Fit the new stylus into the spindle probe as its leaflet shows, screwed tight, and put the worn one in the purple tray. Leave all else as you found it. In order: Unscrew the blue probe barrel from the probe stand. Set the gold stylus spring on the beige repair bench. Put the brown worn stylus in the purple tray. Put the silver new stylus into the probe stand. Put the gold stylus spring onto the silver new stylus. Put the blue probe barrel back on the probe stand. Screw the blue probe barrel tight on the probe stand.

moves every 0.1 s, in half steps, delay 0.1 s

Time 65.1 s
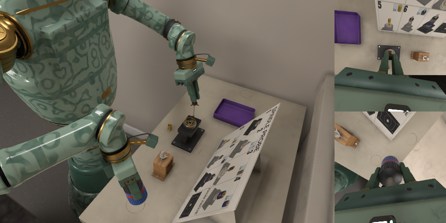C542 R480648334522597488537480409051e408588302 L532641424529593478438500421011e505610505

L582500544492482484500
L586502546490480482500
L588508546490482482500
L584514544490484484500
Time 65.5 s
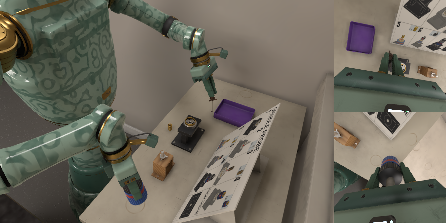C542 R480648334522597488537480409051e408588302 L548642432542588477448502414011e504611511

L580520544492486484500
L576526542494488486500
L572530540494488488500
L570534538494490490500
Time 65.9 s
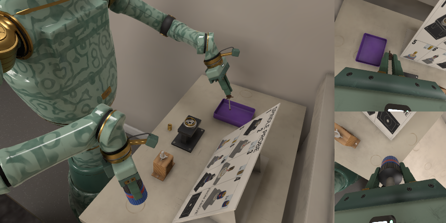C542 R480648334522597488537480409051e408588302 L566647442553582477458502409011e501611517

L568538538494490490500
L566542536494490490500
L562542534496492490500
L552536530496492492500
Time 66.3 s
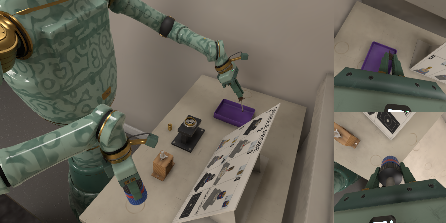C542 R480648334522597488537480409051e408588302 L581656450559577478464501407011e500612517

L540526524496494494500
L520514512498496496500
L504504504
hold
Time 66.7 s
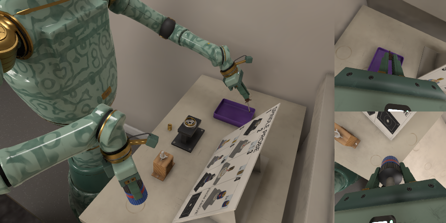C542 R480648334522597488537480409051e408588302 L588661454563575479468500405011e500613515

hold
L498510502500500500509
L496520502
L494524502500498500500
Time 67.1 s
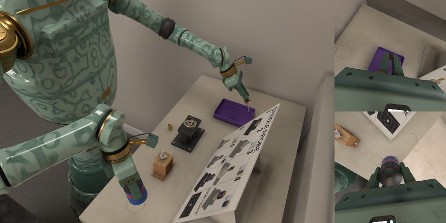C542 R480648334522597488537480409051e408588302 L588664455563575479468500405011e500614515

L494524504
L494524506500498500500
L494524504
L490520504500498500500
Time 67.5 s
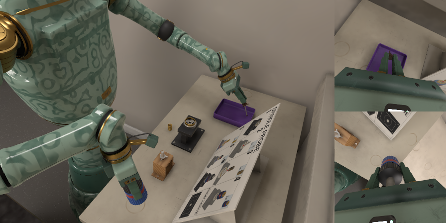C542 R480648334522597488537480409051e408588302 L587669455563575480469500405011e499615514

L486516506
L482514508
L478514508
L480514508500500500509
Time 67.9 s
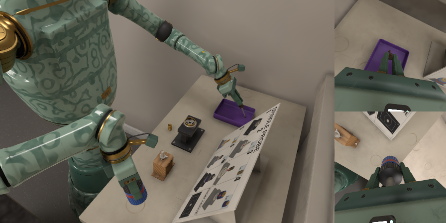C542 R480648334522597488537480409051e408588302 L584672457564574480470500405012e497617515

L480514508
L480516506
L478516506
L480516506
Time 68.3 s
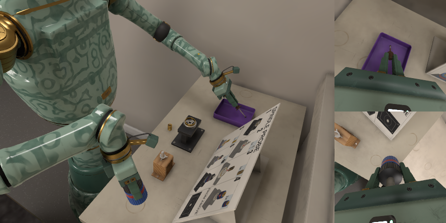C542 R480648334522597488537480409051e408588302 L579676458564574480470500405012e494619518

L482518506
L484520506
L484520506
L486520506e486514500
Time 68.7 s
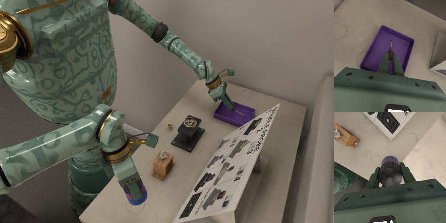C542 R480648334522597488537480409051e408588302 L576680459564574480470500405012e491620520

L486520504
L488522504
L490520504
L494514502
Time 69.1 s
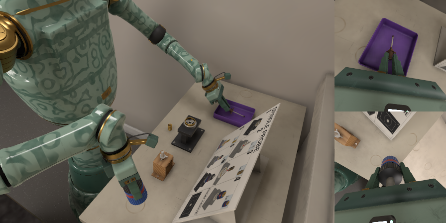C542 R480648334522597488537480409051e408588302 L573685460564574480470500405012e488623520

hold
hold
L498498500
L498498500500500500516
hold
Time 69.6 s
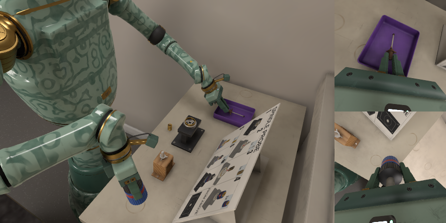C542 R480648334522597488537480409051e408588302 L572686460564575480470500405012e488623520

hold
hold
L498496500
L492472504
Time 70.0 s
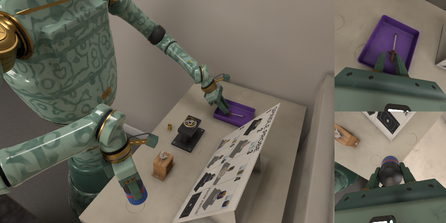C542 R480648334522597488537480409051e408588302 L572686460564575480470500405028e488623520

L484448506500500500505
L482440506
L484444506500500500497
L490466504
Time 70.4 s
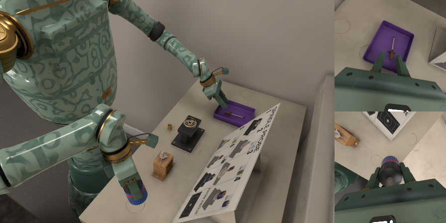C542 R480648334522597488537480409051e408588302 L569675461564574480470500405032e488620527

hold
hold
hold
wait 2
L480490478500498506500
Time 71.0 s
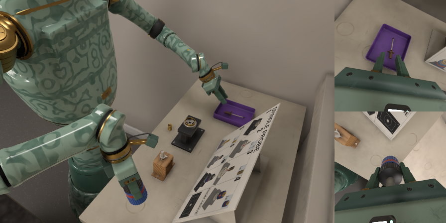C542 R480648334522597488537480409051e408588302 L568673461564574480470500405030e488619527

L460482456502494514500
L444476440504492520500
L432472426504490522500
L430470422504490522500e508528432
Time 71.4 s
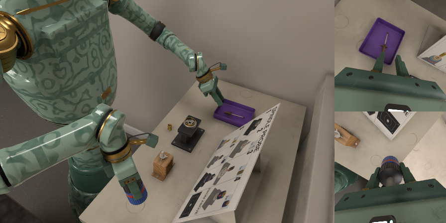C542 R480648334522597488537480409051e408588302 L559669451556581484475498403030e490622519

L430468422504490524500
L428470422504490526500
L428474422504490524500
L426478422504490524500
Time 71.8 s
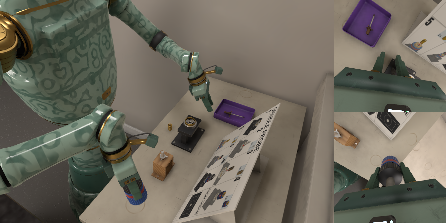C542 R480648334522597488537480409051e408588302 L545663436544589489482497402030e491626507

L428480422504490524500e494514404
L430486424504492522500e488512406
L432490426504492518500e486506412
L432494428504492518500e482502416
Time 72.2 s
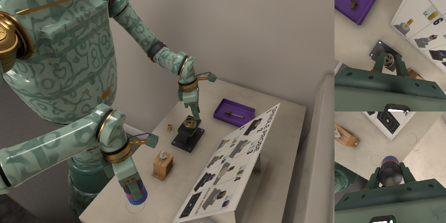C542 R480648334522597488537480409051e408588302 L530659419528596494489497401030e490629487

L432498428502492518500
L432500426502492518500
L432500426502492518500
L434500428502494518500
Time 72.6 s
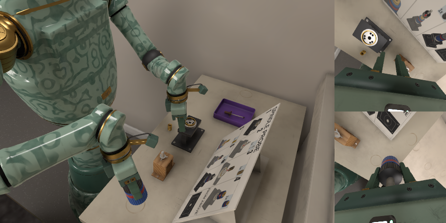C542 R480648334522597488537480409051e408588302 L513659400514599498497499400030e485628465

L434502430502494518500e494474440
L442500440502494516500e512466456
L456500454500494512500e518466468
L476500476e512480486
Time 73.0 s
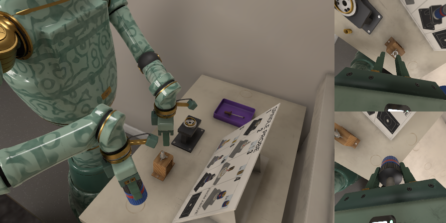C542 R480648334522597488537480409051e408588302 L501659387503600501501501400030e484623455

Le506494498
hold
hold
L500498500500500502500
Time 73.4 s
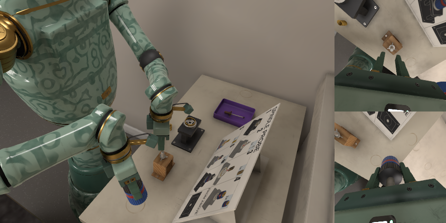C542 R480648334522597488537480409051e408588302 L498660384500600500503500400030e486621453

hold
L502504500500498500500
L508514500498496498500
L510520498496496496503
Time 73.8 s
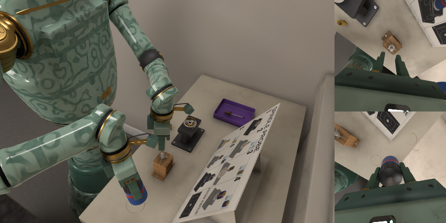C542 R480648334522597488537480409051e408588302 L498660384499600500504500400030e486620453

L510522498498496498500
L506524500498496500494
L502524500
L500524500500500498497
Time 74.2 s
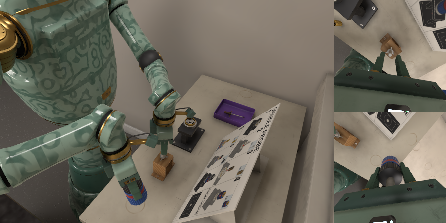C542 R480648334522597488537480409051e408588302 L500665383500600499507499400027e485622454

L498522500
L498518500
hold
hold
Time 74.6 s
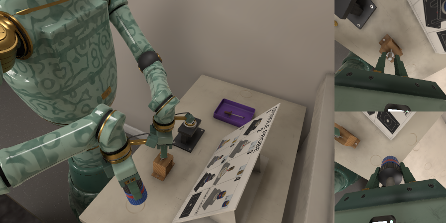C542 R480648334522597488537480409051e408588302 L500670383501600499507499400024e484623454

hold
L500498500500500500483
hold
hold
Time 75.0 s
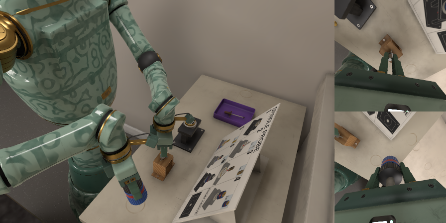C542 R480648334522597488537480409051e408588302 L500670383501600499507499400011e484622454

hold
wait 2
L498482502
L498464502
L500456502
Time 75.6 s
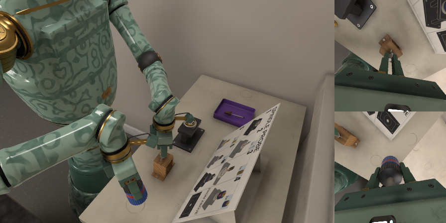C542 R480648334522597488537480409051e408588302 L500668383501600499507498400011e485622454

L500456502
L500454502
L500456502
L498456502e530474500
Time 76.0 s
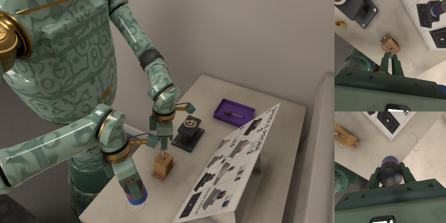C542 R480648334522597488537480409051e408588302 L500658383502600498507498400011e487619453

L498456502e542462502
L498460502e538462502
L500466502e526470500
L498478502500500502500
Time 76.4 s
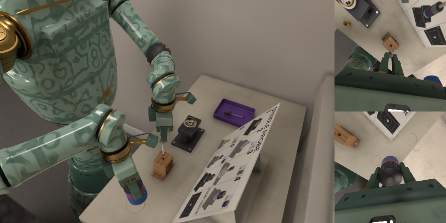C542 R480648334522597488537480409051e408588302 L500650383502600499507498400011e494614454

hold
hold
hold
L512494518500508500500
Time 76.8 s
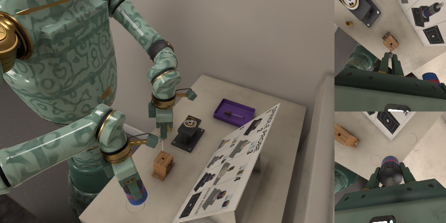C542 R480648334522597488537480409051e408588302 L500647383501600499507499400011e496611454

L526490536502518500500
L536488552502528502500e536486548
L540488564502532502500e540484558
L542490568502532502500e536486562
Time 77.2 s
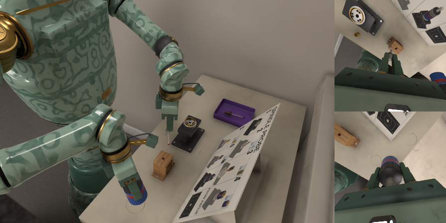C542 R480648334522597488537480409051e408588302 L506645392500600499491499400011e500610460

L542492566502534502500e534482562
L542494566502532502500
L544496566502528500500
L544502566502528500500
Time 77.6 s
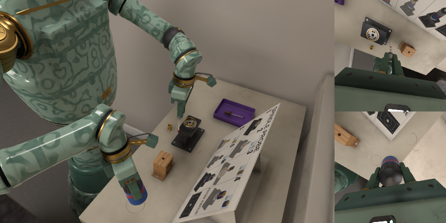C542 R480648334522597488537480409051e408588302 L516643407499600500467500406011e507607474

L542504564502528500500
L538506556502522500500e508494548
L530506544502518500500
L516504526502510500500
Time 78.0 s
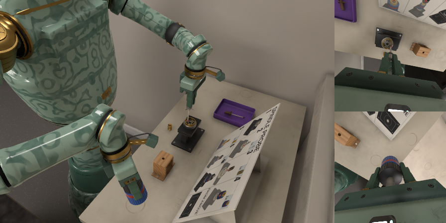C542 R480648334522597488537480409051e408588302 L525645421499600502448502415011e509607488

hold
hold
hold
L500508500498492500500
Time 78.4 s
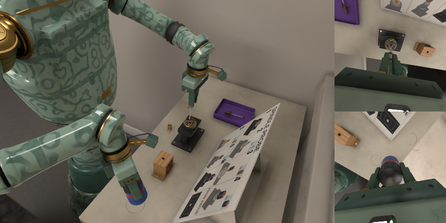C542 R480648334522597488537480409051e408588302 L526645422499600503447502415011e509607489

L502518500496486500500
L502520500
L500520500
L498520500500498498500
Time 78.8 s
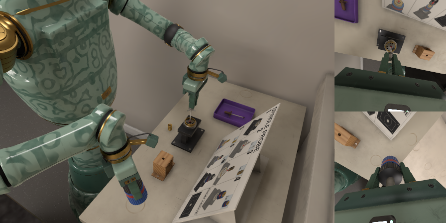C542 R480648334522597488537480409051e408588302 L526649422499600501453500412011e508610489

L498520502
L498520502
L498520500
L498520500
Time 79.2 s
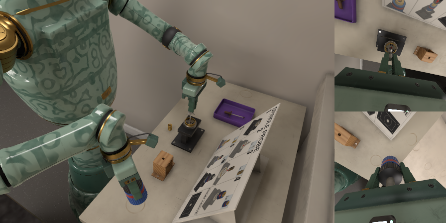C542 R480648334522597488537480409051e408588302 L526654422500600501453501412011e506613489

L500520500
L500520500
L498520500
L498520500
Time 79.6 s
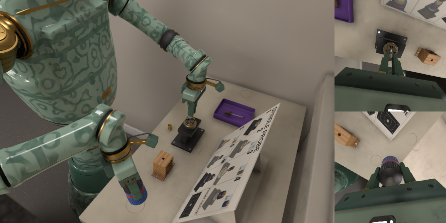C542 R480648334522597488537480409051e408588302 L526658422500600501453501412011e503616489

L500520500
L500520502
L498520502
hold
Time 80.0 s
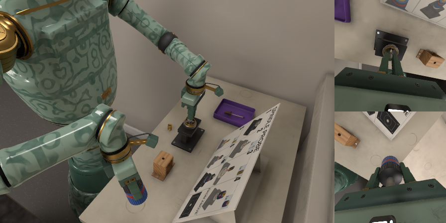C542 R480648334522597488537480409051e408588302 L526663422500600501453501412011e501618488

L498506502
hold
hold
L498506502500500502515
hold
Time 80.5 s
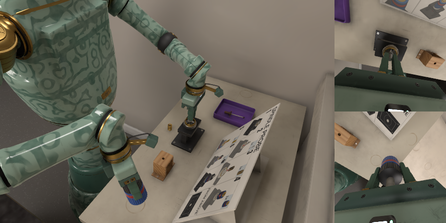C542 R480648334522597488537480409051e408588302 L526663422500600501453501412012e501619488

L498504500500500500500
hold
L498486500500500500505e500500500
L500466502
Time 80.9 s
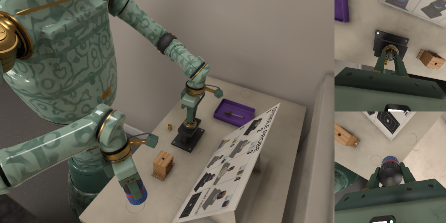C542 R480648334522597488537480409051e408588302 L526664422499600501453501412031e501619488

L500454502500500500503
L500454502
L498464500
hold
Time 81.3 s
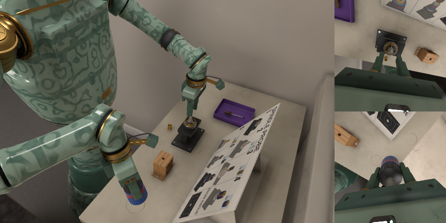C542 R480648334522597488537480409051e408588302 L526654422500600501453501412034e505614489

L500496500
hold
hold
L482504512496506494500
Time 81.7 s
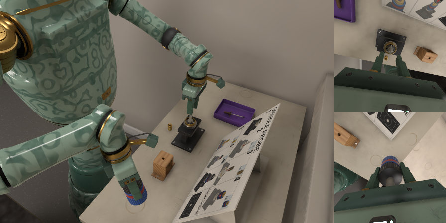C542 R480648334522597488537480409051e408588302 L526654422499600501453501412034e505614489

L462510526492510488500
L446520536488512484500e460542562
L438532538486516482505e442552568
L444546536486516482500
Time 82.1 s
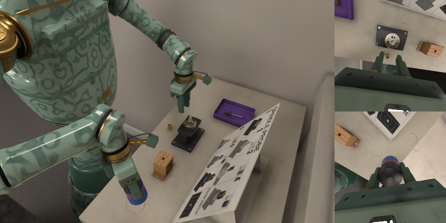C542 R480648334522597488537480409051e408588302 L517657427509599494446499416034e500619498

L452556530488516484500
L460560524488516484500
L466562520488514484500
L474556514490510488500
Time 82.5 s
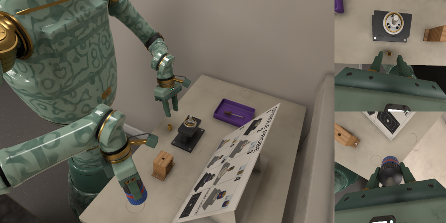C542 R480648334522597488537480409051e407588302 L507670434520596482436499423039e486629512

L482544510492508490500
L492524506
L498506502
hold
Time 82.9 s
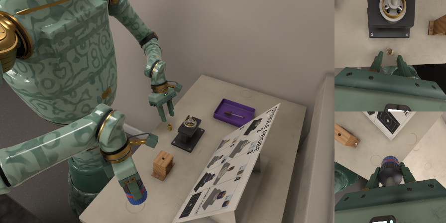C542 R480648334522597488537480409051e408588302 L504678435525594477432500427039e479630519

hold
L502510498500500500503
L506520496500500500497
L506522494
L506520494
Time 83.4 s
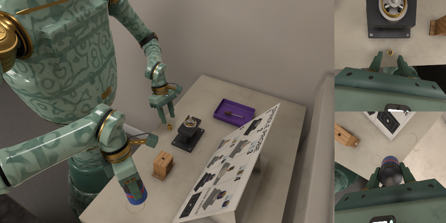C542 R480648334522597488537480409051e408588302 L505680435525594477432500427040e479630519

L506520496
L506520496
L506522494
L504520494
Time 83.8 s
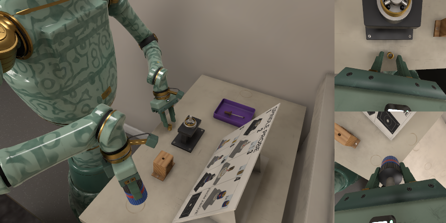C542 R480648334522597488537480409051e408588302 L506686433525594477432500427036e478632517

L502512498500500500503
hold
L500498500500500500496
L500498500500500500474
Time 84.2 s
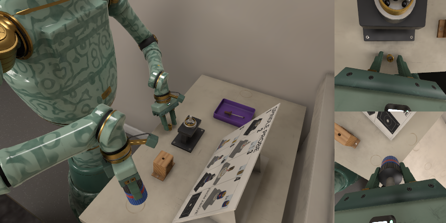C542 R480648334522597488537480409051e408588302 L507688433525594477432500427039e478632516

hold
hold
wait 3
L498490502
L498480502
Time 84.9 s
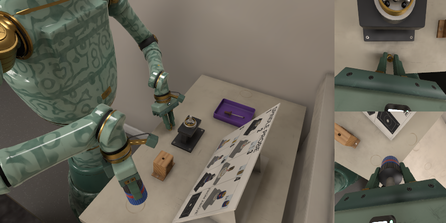C542 R480648334522597488537480409051e408588302 L507688433525594477432500427017e478632516

L500476500
L500478500
L500478500
L500476502e500502500
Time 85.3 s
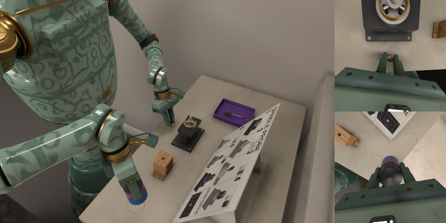C542 R480648334522597488537480409051e408588302 L507683433525594477432500427017e480631517

L500476500
L500480500
L500486500
hold
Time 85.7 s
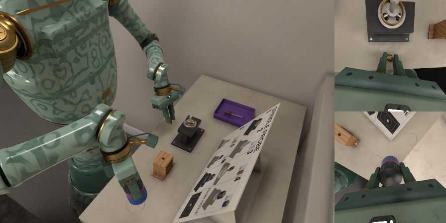C542 R480648334522597488537480409051e408588302 L507678433525594477432500427017e480631516

hold
hold
L504476498
L510452494
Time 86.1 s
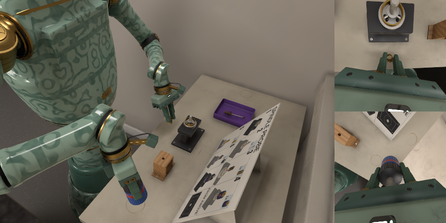C542 R480648334522597488537480409051e408588302 L507677433525594477432500427017e480631516

L518432490500498500500
L524422486
L532426480500498500500e538484464
L540438474500496500500e536484458
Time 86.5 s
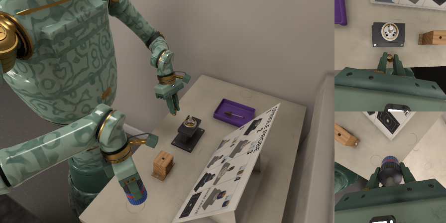C542 R480648334522597488537480409051e408588302 L512662430525594477433500426017e486628513

L548458470e534484458
L552476470500498500500e528486460
L548492472500498500500
L540502476500498498500
